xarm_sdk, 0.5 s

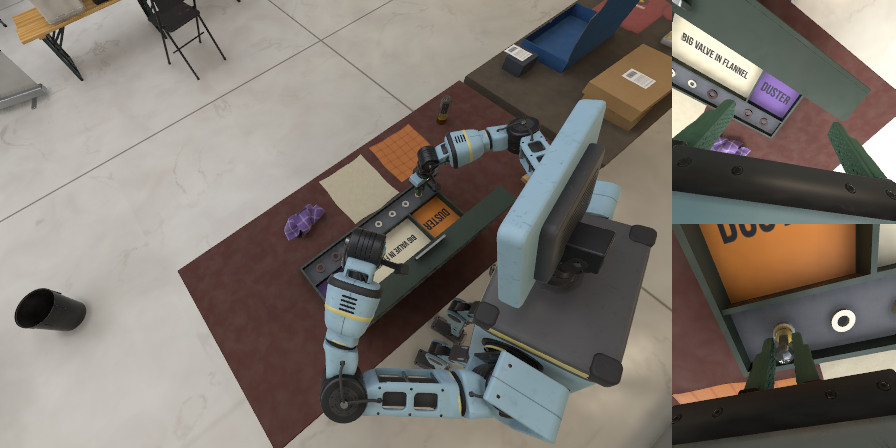R 449 -365 868, 0 0 -100, 34 94 0, 20. L 397 170 1202, 0 0 -100, 0 100 0, 110. Base. Camera 265 395 2036, 31 -34 -89, -84 -54 -9
right.set_servo_cartesian([448.9, -364.8, 867.6, -180.0, -0.2, 160.0])
right.set_gripper_position(152)
left.set_servo_cartesian([397.0, 170.2, 1201.9, -179.9, 0.1, -179.9])
left.set_gripper_position(850)
base.move(0.0, 0.0, 0.0)

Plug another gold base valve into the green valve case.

right.set_servo_cartesian([450.3, -364.8, 868.6, -180.0, -0.2, 160.0])
right.set_gripper_position(276)
left.set_servo_cartesian([397.3, 170.2, 1201.3, -179.9, 0.0, -179.9])
base.move(-0.1, 0.0, 0.0)
